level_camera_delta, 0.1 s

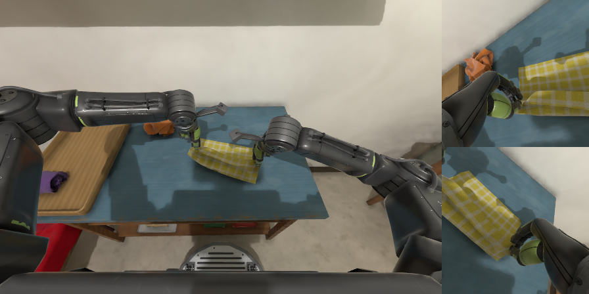R 126 475 307, -2 98 -20, 11 20 97, 0, tips 16 44 122, 23 53 124, 7 51 124, -10 43 56, -22 42 51. L -89 459 368, 5 97 -24, 19 -25 -95, 0, tips 16 -42 123, 24 -55 125, 6 -54 124, -10 -43 56, -22 -42 51. Base. Head 0 51. Camera 1331, 0 78 62, 100 0 0

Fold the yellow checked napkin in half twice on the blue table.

R500499506500500500501t501510496i499495498m499494497r500500500l501499500 L500498502500500500501t501488495i498508497m500505497r500500500l501501501 B500500500 E500499
